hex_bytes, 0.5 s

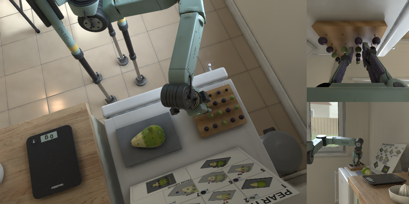R 144 787 251, 47 87 15, -31 0 95, 25. Base. Camera 1699, -6 94 32, 100 6 0

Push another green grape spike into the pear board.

810801818800800800E72800800800
